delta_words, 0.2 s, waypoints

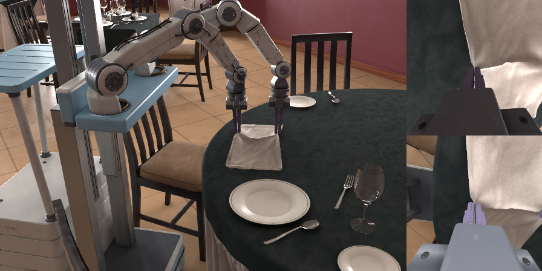R 109 773 1641, 2 100 7, 99 -1 -17, 3. L 267 771 1613, -4 98 -18, -98 -1 17, 2. Camera 839, -2 44 90, 100 4 0

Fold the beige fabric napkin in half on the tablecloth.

R left 3 up 59 away 2 tipaway 8 ccw 2 tipright 1 open 3 L left 2 up 58 away 11 tipnear 2 ccw 2 open 3
